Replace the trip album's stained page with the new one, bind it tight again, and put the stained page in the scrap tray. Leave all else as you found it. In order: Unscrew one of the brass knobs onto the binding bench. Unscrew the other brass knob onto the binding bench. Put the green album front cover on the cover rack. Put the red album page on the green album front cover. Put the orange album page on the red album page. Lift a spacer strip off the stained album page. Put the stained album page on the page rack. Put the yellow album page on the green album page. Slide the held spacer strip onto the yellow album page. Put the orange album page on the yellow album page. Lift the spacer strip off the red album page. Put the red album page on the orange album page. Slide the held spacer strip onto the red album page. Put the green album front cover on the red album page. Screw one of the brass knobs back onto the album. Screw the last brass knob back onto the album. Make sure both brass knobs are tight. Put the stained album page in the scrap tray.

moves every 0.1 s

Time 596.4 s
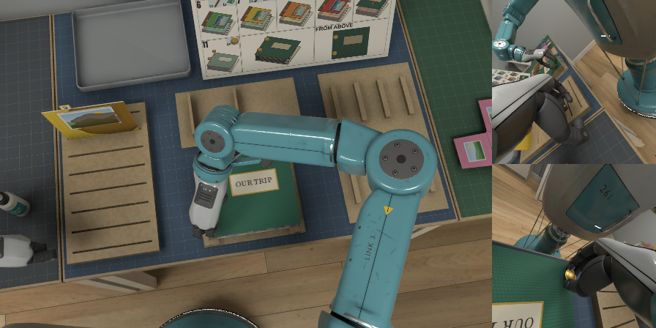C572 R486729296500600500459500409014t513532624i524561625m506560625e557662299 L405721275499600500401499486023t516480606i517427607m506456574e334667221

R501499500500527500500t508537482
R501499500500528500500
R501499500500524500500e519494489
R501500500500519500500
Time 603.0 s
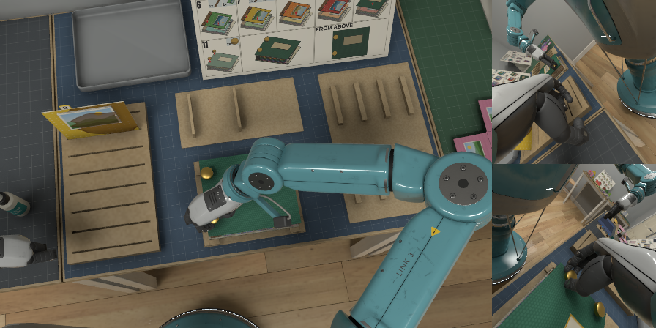C572 R487729295500600501404500472012t511533624i526557625m506564626e574656289 L405720275499600500401499486023t516480606i517427607m506456574e334667221

hold
Rt512538479i493481491m500479489
Rt512539479
Rt513540477i493479490m500478488
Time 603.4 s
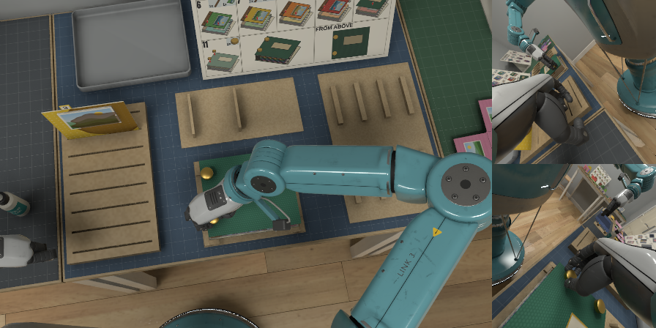C572 R487729295500600501403500475012t512534623i525559625m505562625e574656288 L405721275499600500401499486023t516480606i517427607m506456574e334667221

hold
hold
hold
R501499497500500500500
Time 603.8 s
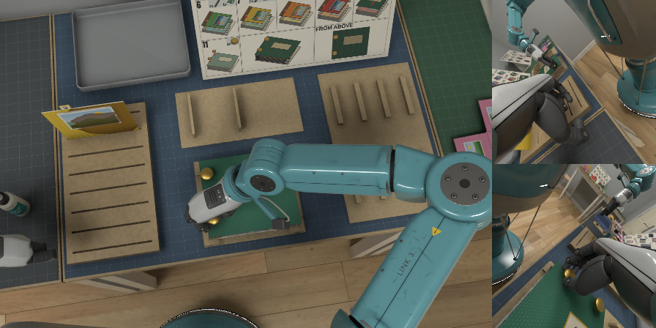C572 R487729296499600501403500476011t516533624i531557625m510562625e574656288 L405721275499600500401499486023t516480606i517427607m506456574e334667221

Rt507530486i490484493m496483492e499496500
Rt502509497i496496499m498495498 Le500500500
Rt500499500i500501500m501500500
Rt501499500i502501500m501501500
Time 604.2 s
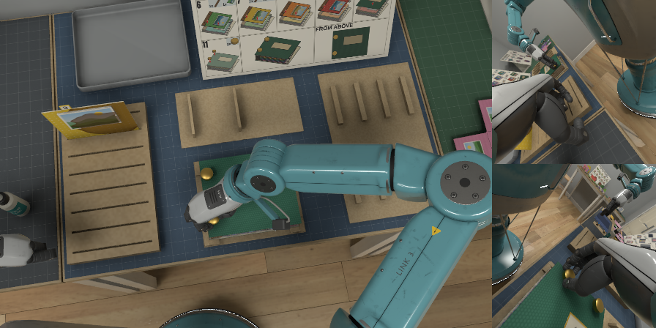C572 R487729296499600501403499476014t515531624i530558625m508563626e574654288 L405720275499600500401499486023t516480606i517427607m506456574e334667221

Rt501499500i502502500m501501500
Rt501499499i501502499m501502499
Rt501496500i499508500m500505499
Rt500490500i496512500m499511499
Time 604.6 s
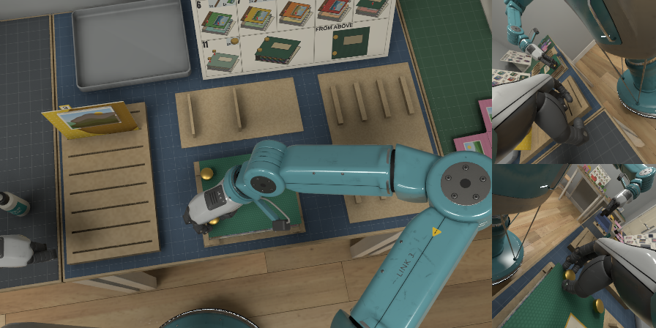C572 R487729295499600501403500475020t516529624i532561625m510567625e574654288 L405721275499600500401499486023t516480606i517427607m506456574e334667221

R500501500t500487501i495514501m497515500
Rt499491500m497508500
Ri496505500m498501500
Ri497502500m499497500
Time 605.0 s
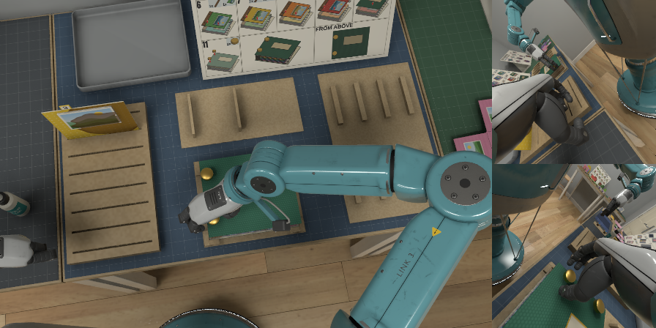C572 R487729295499600501403500475044t515518624i527575626m507579625e574654288 L405721275499600500401499486023t516480606i517427607m506456574e334667221

Rt500501500
Ri499500500
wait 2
Rt500502500i500496500m500497500
Rt500504500i500495500m500495500
